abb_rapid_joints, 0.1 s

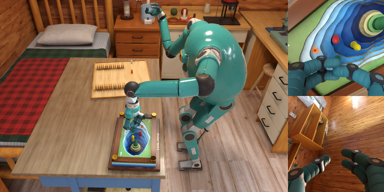R joints 45 24 67 114 -56 83 96, 379 -384 1188, 40 73 56, -88 12 47, 20, tips 0 -20 145, 12 18 147, -12 18 147. L joints 71 103 -56 91 -77 80 61, 449 526 901, 1 0 -100, 62 79 1, 0, tips 0 3 122, 12 -1 125, -12 0 125. Torso joints 415. Base. Camera 375 1360 1765, 2 -78 -62, -100 -3 0
T_ROB_R: MoveAbsJ [44.5,23.5,66.6,114.4,-56.2,83.5,96.1], vmax, fine, tool0;
T_ROB_R: g_MoveTo 20.5;
T_ROB_R: Set_thumb [0.0,-19.5,145.0];
T_ROB_R: Set_index [11.5,18.1,146.6];
T_ROB_R: Set_middle [-11.5,17.9,146.6];
T_ROB_L: MoveAbsJ [70.7,103.2,-56.0,91.4,-77.2,80.2,60.9], vmax, fine, tool0;
T_ROB_L: g_MoveTo 0.0;
T_ROB_L: Set_thumb [0.0,3.4,121.8];
T_ROB_L: Set_index [11.5,-0.6,124.9];
T_ROB_L: Set_middle [-11.5,-0.3,125.0];
Set_torso [414.9];
Set_base [0.0,0.0,0.0];

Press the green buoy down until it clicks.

T_ROB_R: MoveAbsJ [44.8,23.6,66.3,114.6,-56.5,83.2,96.3], vmax, fine, tool0;
T_ROB_R: g_MoveTo 20.7;
T_ROB_R: Set_index [11.5,18.2,146.5];
T_ROB_R: Set_middle [-11.5,18.4,146.5];
T_ROB_L: MoveAbsJ [69.5,102.0,-57.0,91.1,-77.5,78.8,60.8], vmax, fine, tool0;
T_ROB_L: Set_thumb [0.0,-0.6,120.8];
T_ROB_L: Set_index [11.5,2.3,124.2];
T_ROB_L: Set_middle [-11.5,3.5,124.6];
Set_torso [414.1];
